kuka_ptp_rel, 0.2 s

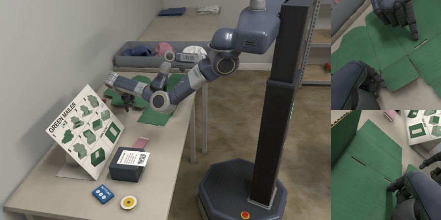R joints 5 41 -42 68 56 -75 -61, 509 46 14, 11 1 -99, -2 100 1, 66, tips 14 -10 124, 14 97 126, 6 45 63, -10 43 56, -22 42 51. L joints 29 57 -46 46 69 -83 -76, 599 213 29, 1 6 -100, -23 97 6, 33, tips 15 -13 124, 13 -80 126, 6 -44 74, -10 -40 66, -21 -39 60. Torso joints 545. Base. Camera -253 1123 812, 47 -69 -56, -85 -52 -8

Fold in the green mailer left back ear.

R: GRIP(50.9)
L: PTP_REL {A1 2.97, A2 -1.68, A3 -0.86, A4 6.41, A5 1.51, A6 0.89, A7 0.93}
L: GRIP(33.5)
L: SET_index({index_x 1.0, index_y -0.1, index_z -0.1})
